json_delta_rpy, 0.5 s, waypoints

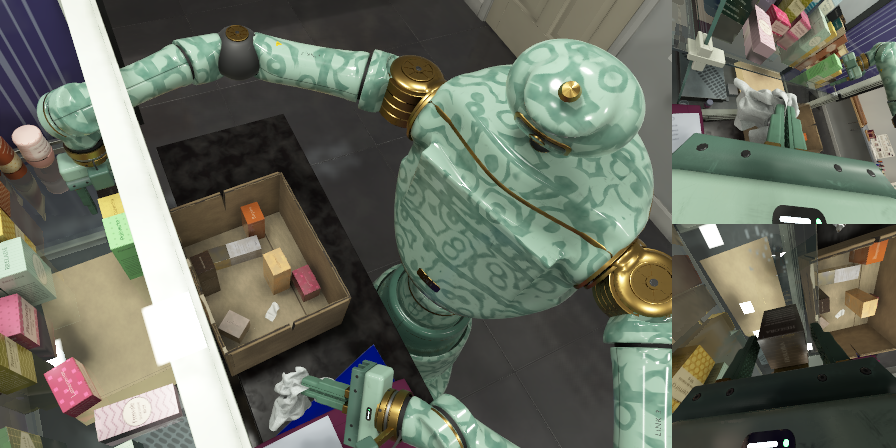R 551 -483 361, 3 15 -99, -96 27 1, 72. L 497 20 412, 41 -81 -42, -58 -58 57, 3. Base. Camera 633 102 1171, -40 -31 -86, -74 66 11

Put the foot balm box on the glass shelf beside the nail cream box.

{"right": {"position": {"x": -13.7, "y": 4.1, "z": 39.1}, "rotation": {"roll": 0.1, "pitch": -0.1, "yaw": 0.0}}, "left": {"position": {"x": -0.1, "y": 0.0, "z": 0.1}, "grip": 0.05}}
